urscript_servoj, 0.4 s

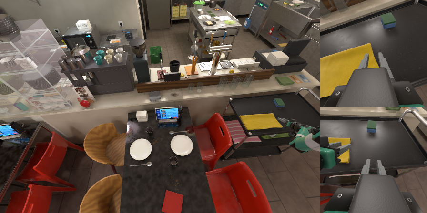R joints 11 -35 122 1 -35 -1, 274 -248 947, 77 -13 -62, -17 -99 0, 20. L joints -58 20 59 -51 -50 66, 384 -136 913, 79 -13 -60, -23 -97 -9, 29. Torso joints 414. Base. Camera -207 956 2026, 62 1 -78, -8 -99 -7
servoj([0.1841, -0.6092, 2.1325, 0.0178, -0.6186, -0.0227]) # right
rq_move(191) # right
servoj([-1.0055, 0.3460, 1.0298, -0.8933, -0.8732, 1.1454]) # left
rq_move(161) # left
set_torso([0.414])
set_base([0.000, 0.000, 0.0000])

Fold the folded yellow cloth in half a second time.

servoj([0.1845, -0.6087, 2.1324, 0.0182, -0.6188, -0.0238]) # right
servoj([-1.0030, 0.3814, 0.9669, -0.8917, -0.8796, 1.1499]) # left
rq_move(152) # left
